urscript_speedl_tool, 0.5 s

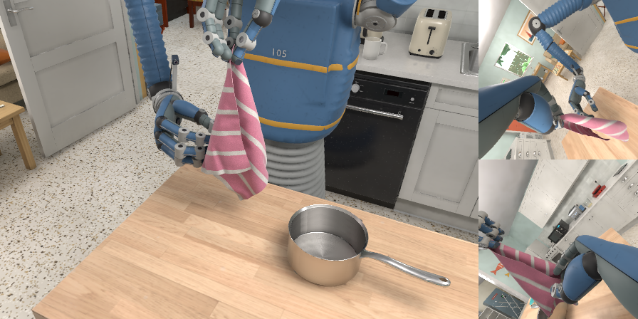R -62 516 849, 86 9 -51, -51 0 -86, 28, tips 26 48 198, 37 102 200, 7 102 199, -22 102 194. L -7 279 792, -24 93 -30, 79 0 -61, 0, tips 26 -67 198, 36 -87 202, 8 -81 199, -22 -81 194. Camera 737, 0 57 82, 100 -1 0

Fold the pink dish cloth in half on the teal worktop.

speedl(in_tool([-0.001, 0.003, 0.002, 0.00, 0.00, 0.00]), a=5) # right
rq_move(209) # right
set_thumb([0.000, 0.000, 0.000]) # right
set_index([0.000, 0.000, 0.000]) # right
set_middle([0.000, 0.000, 0.000]) # right
set_ring([0.000, 0.000, 0.000]) # right
speedl(in_tool([0.000, -0.001, -0.001, 0.22, 0.00, 0.54]), a=5) # left
rq_move(255) # left
set_thumb([0.000, 0.000, 0.000]) # left
set_index([0.000, 0.000, 0.000]) # left
set_middle([0.000, 0.000, 0.000]) # left
set_ring([0.000, 0.000, 0.000]) # left
